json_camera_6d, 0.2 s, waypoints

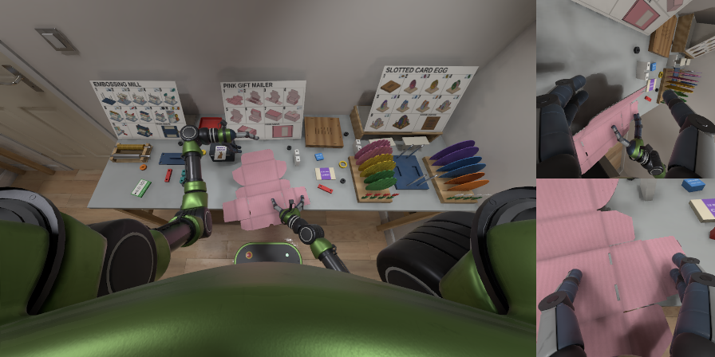R 95 105 868, 1 -48 88, 100 -5 -4, 125, tips 0 -71 146, 12 70 147, -12 70 147. L -99 -161 827, 69 12 71, 71 -30 -64, 106, tips 0 62 145, 12 -61 146, -12 -60 147. Base. Head 0 64. Camera 846, 0 -43 -90
{"right": {"position": [0.095, 0.105, 0.868], "rotation": [-0.064, -0.878, -0.474, 0.998, -0.050, -0.044], "gripper": 0.125, "thumb": [0.000, -0.071, 0.146], "index": [0.012, 0.070, 0.147], "middle": [-0.012, 0.070, 0.147]}, "left": {"position": [-0.099, -0.161, 0.827], "rotation": [-0.143, -0.945, 0.292, 0.708, -0.304, -0.637], "gripper": 0.106, "thumb": [0.000, 0.062, 0.145], "index": [0.012, -0.061, 0.146], "middle": [-0.012, -0.060, 0.147]}, "base": [0.000, 0.000, 0.000], "head": [-0.001, 1.122]}

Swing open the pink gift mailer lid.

{"right": {"position": [0.095, 0.102, 0.864], "rotation": [-0.079, -0.886, -0.456, 0.997, -0.058, -0.059], "gripper": 0.114, "thumb": [0.000, -0.063, 0.148], "index": [0.012, 0.071, 0.147], "middle": [-0.012, 0.066, 0.148]}, "left": {"position": [-0.099, -0.161, 0.828], "rotation": [-0.143, -0.945, 0.293, 0.709, -0.305, -0.637], "gripper": 0.106, "thumb": [0.000, 0.061, 0.146], "index": [0.012, -0.061, 0.146], "middle": [-0.012, -0.061, 0.147]}, "base": [0.000, 0.000, 0.000], "head": [0.000, 1.122]}
